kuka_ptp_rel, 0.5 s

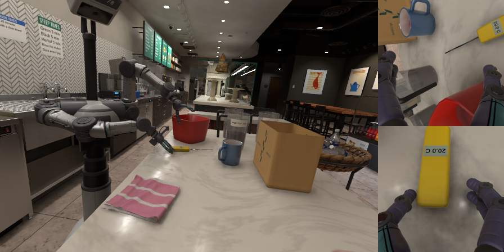R joints 79 -24 103 54 63 50 -79, 357 260 885, 30 69 -66, 92 -40 0, 51, tips 0 -31 96, 8 31 97, -8 31 97. L joints 170 -9 -39 121 76 -26 -73, 349 339 1032, 72 21 -66, -60 -29 -74, 83, tips 0 50 96, 8 -49 96, -8 -49 97. Torso joints 229. Camera 1007 -164 1176, -76 61 -22, 61 79 8

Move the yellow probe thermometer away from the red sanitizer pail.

R: PTP_REL {A1 -0.05, A2 0.06, A3 -0.07, A4 0.18, A5 -0.11, A6 0.00, A7 0.17}
R: GRIP(30.0)
R: SET_thumb({thumb_x 0.0, thumb_y 5.6, thumb_z 0.0})
R: SET_index({index_x 0.0, index_y -8.4, index_z 0.1})
R: SET_middle({middle_x 0.0, middle_y -5.6, middle_z -0.2})
